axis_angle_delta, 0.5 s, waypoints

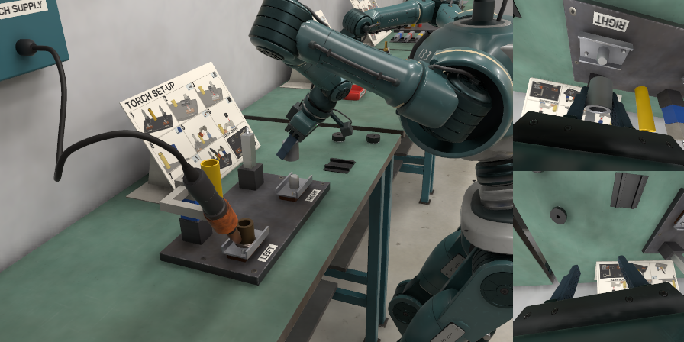R 428 -259 1045, 41 11 -91, -26 97 0, 69. L 424 53 995, 58 -3 -82, 5 100 0, 37. Base. Camera -2 1069 1460, 41 -81 -42, -91 -42 -7

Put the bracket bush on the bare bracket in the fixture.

right position: 0.0 0.0 0.0
left position: -0.3 -0.2 -3.5; rotation: -0.26 0.30 0.92 1.2; gripper: 3.2
